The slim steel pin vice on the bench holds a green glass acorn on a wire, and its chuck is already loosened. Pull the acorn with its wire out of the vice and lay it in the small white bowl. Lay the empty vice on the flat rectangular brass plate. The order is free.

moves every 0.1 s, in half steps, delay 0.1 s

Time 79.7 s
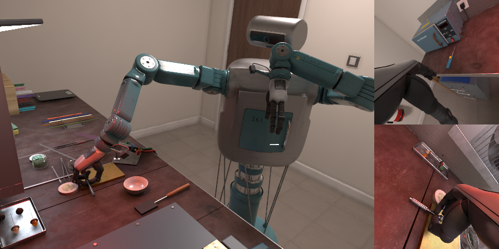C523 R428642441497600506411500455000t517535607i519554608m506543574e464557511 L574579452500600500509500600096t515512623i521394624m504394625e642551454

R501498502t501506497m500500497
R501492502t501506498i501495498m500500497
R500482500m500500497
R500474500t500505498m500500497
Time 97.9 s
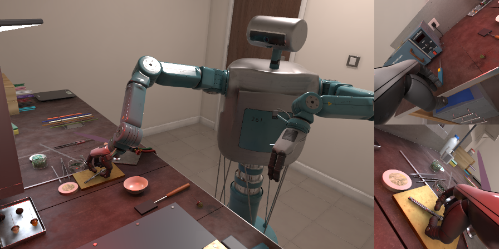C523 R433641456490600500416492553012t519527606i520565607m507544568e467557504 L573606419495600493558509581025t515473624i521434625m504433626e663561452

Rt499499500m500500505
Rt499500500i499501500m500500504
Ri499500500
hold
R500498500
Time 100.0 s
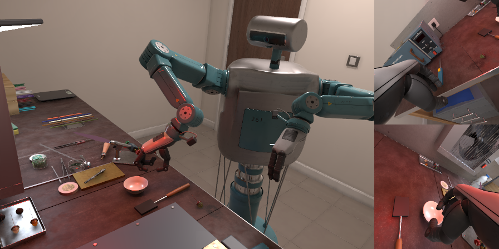C523 R486622435498600493401497484014t517527606i518567608m506544574e477541496 L573606419495600493558509581025t515473624i521434625m504433626e663561452

R589496467498462496500
R589504467498462496500
R588514470497464495500e520516469
R585524472497464495500e512532468
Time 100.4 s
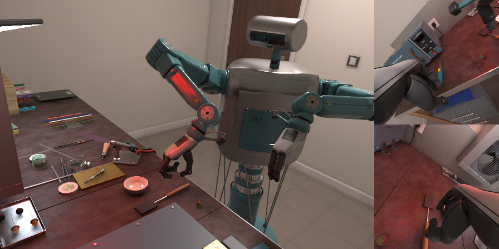C523 R503623429501600492408498460014t517527606i518567608m506544574e482539491 L573606419495600493558509581025t515473624i521434625m504433626e663561452

R576530477500466496500e517528468
R568532479498470496500
R549526485499478498500
R529516491499486498500
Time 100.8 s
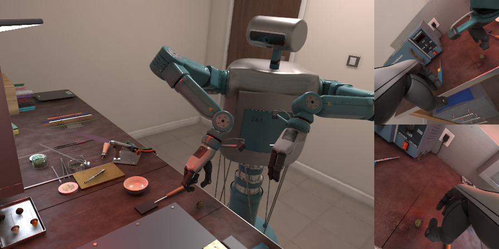C523 R520629424506600492421500439014t517527606i518567608m506544574e488545482 L573606419495600493558509581025t515473624i521434625m504433626e663561452

R513508495499492498500
hold
R500500500
hold
hold
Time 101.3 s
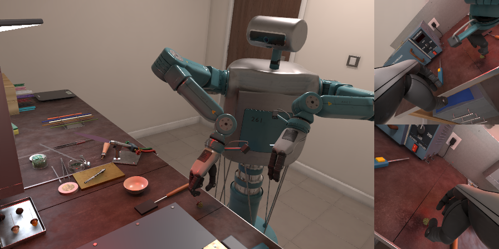C523 R522630423507599492423500436014t517527606i518567608m506544574e489545482 L573606419495600493558509581025t515473624i521434625m504433626e663561452

Rt500497504i499504505m499500504
Rt500488514i499516515m499505523
Rt500474517i501530516m498528544
Rt500470513i503533509m497551544
Rt498474504i505521502m498551528
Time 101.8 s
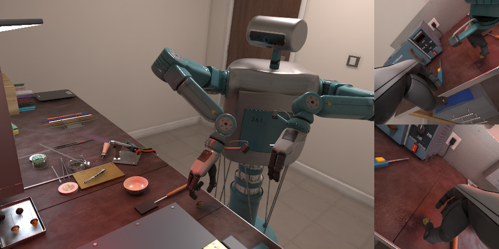C523 R522630423507599492423500436036t518515619i516584623m505548598e488545482 L573606419495600493558509581025t515473624i521434625m504433626e663561452

Rm501538508
Rt498492499i502502500m501519501
hold
hold
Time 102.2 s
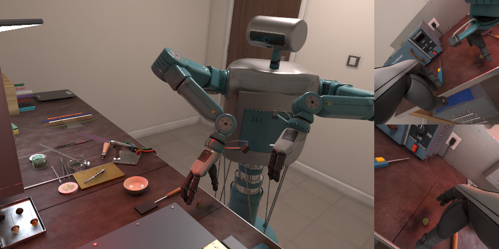C523 R522630423507599492423500436096t515489623i521605624m504604626e488545482 L573606419495600493558509581025t515473624i521434625m504433626e663561452

hold
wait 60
R500504500t500510502i500494501m500495500
R498508501t500516502i500489501m500489500
R496514500500502500500t500516501i500489500m500489500
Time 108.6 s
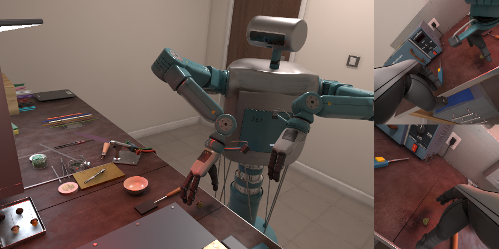C523 R522631423507599492423500436089t515496625i521598627m504601626e488546481 L573606419495600493558509581025t515473624i521434625m504433626e663561452

R496520500t500511500m500489500
R497524499500502500500t500509500i500493499m500489500
R497526499t500512500i500489500m500489500
R498522501t500512500i500488500m500488500
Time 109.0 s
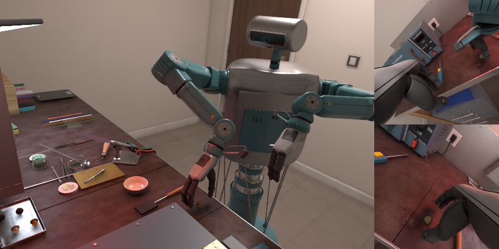C523 R521635423506599492422500437066t515508625i521589625m504589626e489548480 L573606419495600493558509581025t515473624i521434625m504433626e663561452

R500516500t500510500i500488500m500488500
R502512499t500499500i500496500m500495500
R500510500t500502499i500497500m500498499
Rt500500499i500498500m500497500
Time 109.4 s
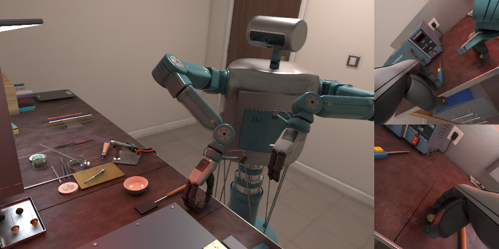C523 R521639423506599492422500437046t515517625i521577625m504577626e489550479 L573606419495600493558509581025t515473624i521434625m504433626e663561452

Rt500504500i500495500m500495500
Rt500504500m500495500
Rt500503500m500499500
Rt500501500i500498500m500498500
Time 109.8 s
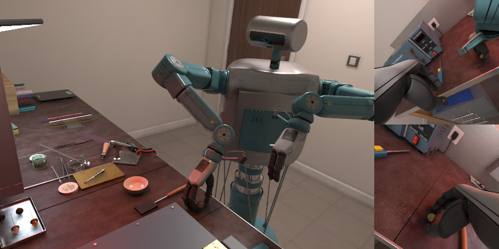C523 R521639423506599492422500437038t515520624i521573625m504573625e489550479 L573606419495600493558509581025t515473624i521434625m504433626e663561452

Rt500504500i500495500m500495500
R500502500i500495500
Rt500504500i500495500m500495500
Rt500504500i500495500m500495500
Rt500504500i500495500m500495500
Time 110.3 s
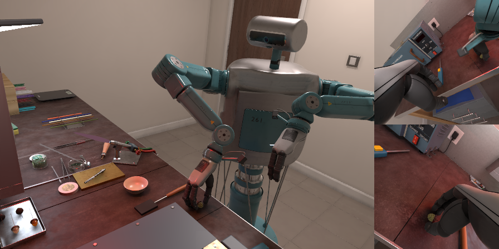C523 R521639423506599492422500437029t515524624i521567625m504568625e489550479 L573606419495600493558509581025t515473624i521434625m504433626e663561452

Rt500504500i500495500m500495500
Rt500504500i500494500m500495500
Rt500504500i500494500m500495500
Rt499504500i500494500m500495500
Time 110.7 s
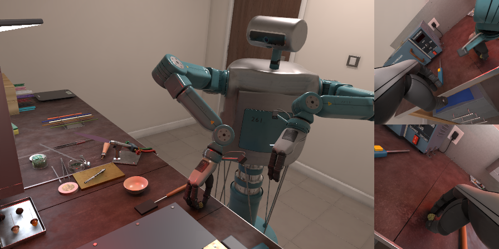C523 R521639423506599492422500437018t516529624i521561626m504562625e489550479 L573606419495600493558509581025t515473624i521434625m504433626e663561452

Rt499504500i500494500m500495500
R500494500t500501500i500497500m500499500
R498488501t501505499i500497499m500499499
R495476503t501509497i500496497m500498498
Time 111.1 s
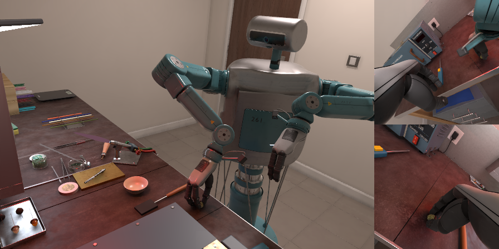C523 R521638423506599492422500437013t515530625i521556626m504559626e489550480 L573606419495600493558509581025t515473624i521434625m504433626e663561452

R493468504t501512496i500494497m500497498
R495470503
R496480502i499493498m500495499
R497490499
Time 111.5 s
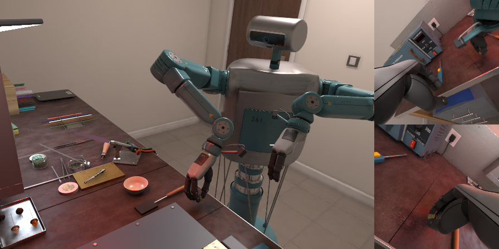C523 R520633424507599492422500437010t515533624i522556625m504559625e488547482 L573606419495600493558509581025t515473624i521434625m504433626e663561452

hold
R500500500
hold
R500498500
R492494502501500502500
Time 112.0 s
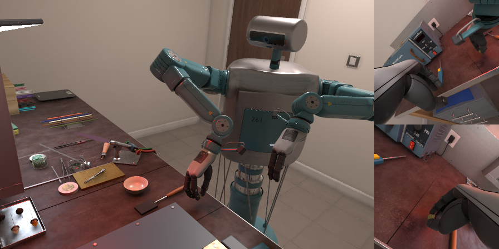C523 R519632424507599492422500437010t515532624i521556625m504558626e487546482 L573606419495600493558509581025t515473624i521434625m504433626e663561452

R482486505500500504500
R465476510502500508500
R447470515502500512500
R425474520503498519500
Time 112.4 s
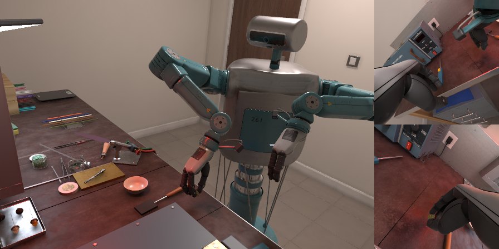C523 R515629425503600493422498437010t515532624i521556625m504558626e485544485 L573606419495600493558509581025t515473624i521434625m504433626e663561452

R409482525504498520500
R399492528506500519500
R400498529505498522500e457508551
R399500528505498522500
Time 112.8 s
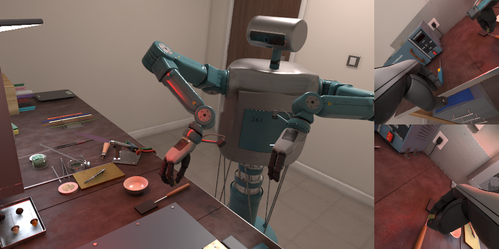C523 R496625430490599496424490436010t515532624i521556625m504558626e478542495 L573606419495600493558509581025t515473624i521434625m504433626e663561452

R401504527504500520500
R415514523504500516500
R435524519501500511500
R459526513501500506500
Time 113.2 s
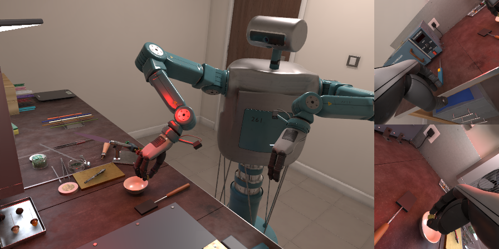C523 R475626436476597499426481435010t515532624i521556625m504558626e470545504 L573606419495600493558509581025t515473624i521434625m504433626e663561452

R477522508
R490512503
Rt502510498m501496498
hold
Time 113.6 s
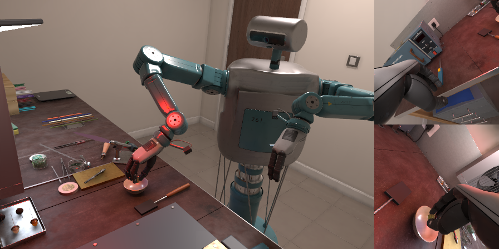C523 R469630438474596499427480435010t515532624i521556625m504558626e468548507 L573606419495600493558509581025t515473624i521434625m504433626e663561452

hold
hold
R500508500
R500516500
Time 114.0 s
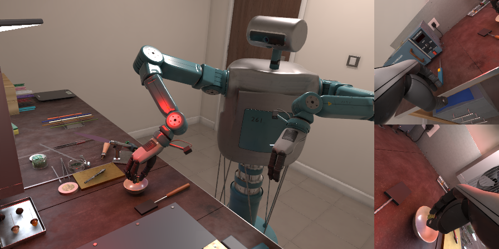C523 R469630438474596499427480435010t516532624i521556625m504558626e468548506 L573606419495600493558509581025t515473624i521434625m504433626e663561452

R499524498
R499528498
R499526498
R502518499
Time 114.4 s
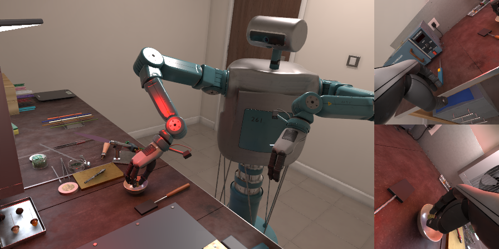C523 R469635438473596499427480435010t516532624i521556625m504558626e468550504 L573606419495600493558509581025t515473624i521434625m504433626e663561452

R500510500
hold
hold
R500500500
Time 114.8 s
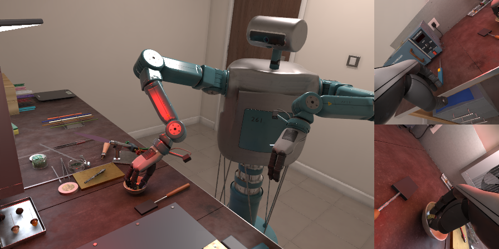C523 R469637437474596499427480435010t516532624i521556625m504558626e469551503 L573606419495600493558509581025t515473624i521434625m504433626e663561452

Rt501508498i500495498m500497498
Rt500503499i500498499m500499499
Rt500499500i500501500m500501500
Rt500498500i500501500m500501500
Rt500498500i500502500m500502500
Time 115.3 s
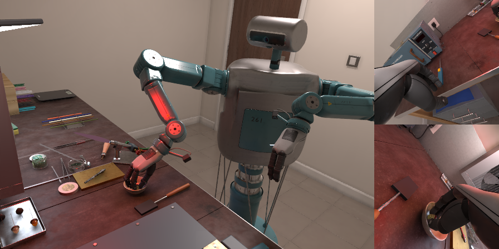C523 R469637437474596499427479435012t516531625i521557626m504559625e469551503 L573606419495600493558509581025t515473624i521434625m504433626e663561452

Rt500497500i500502500m500502500
Rt500494500i500508500m500507500
Rt500492500i500509500m500507500
Rt500492500i500507500m500508500
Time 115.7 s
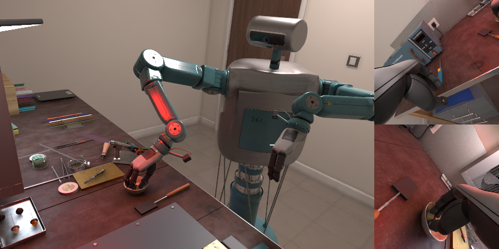C523 R469637437474596499427479435017t515529624i521562625m504561625e469551503 L573606419495600493558509581025t515473624i521434625m504433626e663561452

Rt500492500m500507501
Ri500504501m500506501
Rt500492501i500505501
Rt501491501
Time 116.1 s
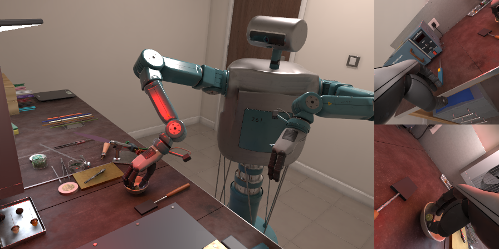C523 R469637437473596499427479435023t514527624i521564625m504566624e469551503 L573606420495600493558509581025t515473624i521434625m504433626e663561452

Ri500506500
R500502500t501491501
R500492500t502490501i500506501m500505502
R501476502t501498501i500503501m500503501
R505448504t501507499i500498500m500498500
R507424510499500498500t500515498i500493499m500495499
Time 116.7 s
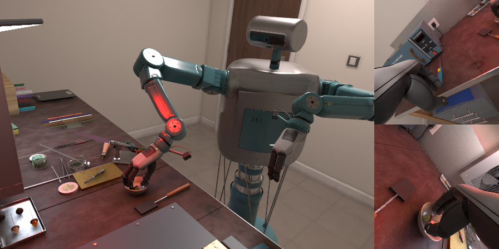C523 R469634438474596499427480435034t515520624i521569625m504570626e468550505 L573606419495600493558509581025t515473624i521434625m504433626e663561452

R516412525496498488500t500513497i500493498m500495498
R525412541496496480500t500498501i500501501m500499500
R528418547497496477500i500504501
R528430544497496479500m500502501
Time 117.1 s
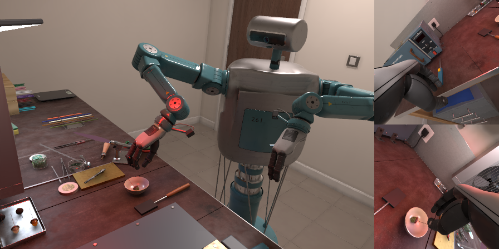C523 R473617443481598496427484434015t516534622i521563624m504565624e464547519 L573606419495600493558509581025t515473624i521434625m504433626e663561452

R522450531499496485500
R513470520500498491500
R506486511
hold
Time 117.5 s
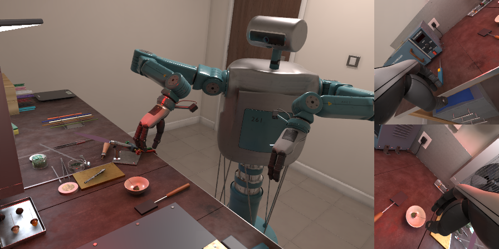C523 R478606450493600494427491432025t515527624i521567625m504567625e460554531 L573606419495600493558509581025t515473624i521434625m504433626e663561452

R500500500500500500500
hold
hold
hold
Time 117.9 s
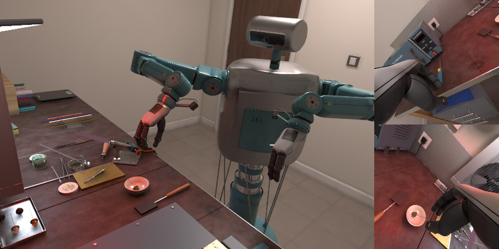C523 R478605450493600494427491432025t515527625i521567625m504567625e460554532 L573606419495600493558509581025t515473624i521434625m504433626e663561452

hold
hold
hold
hold
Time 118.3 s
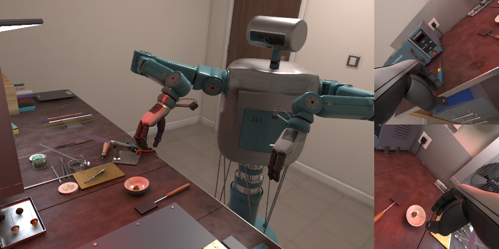C523 R478605450493600494427491432025t515527625i521567625m504567625e460554532 L573606419495600493558509581025t515473624i521434625m504433626e663561452

done
